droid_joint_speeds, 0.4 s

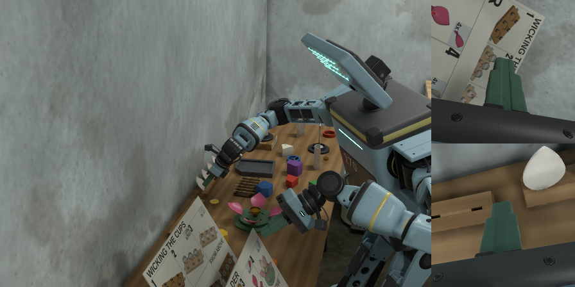R joints 78 64 -78 102 -141 68 80, 545 -435 88, 49 -28 -82, -51 -86 -1, 0. L joints 92 75 -63 127 -128 64 -37, 531 333 341, 82 -8 -57, 57 -4 82, 0. Torso joints 471. Base. Camera 882 1421 1096, -18 -90 -40, -98 21 -2

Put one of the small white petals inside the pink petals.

[-0.09, -0.03, -0.02, -0.07, -0.07, -0.10, 0.03, 1.00, 0.00, 0.00, 0.00, 0.00, 0.00, 0.00, 0.00, 1.00, 0.000, 0.000, 0.000, 0.000]
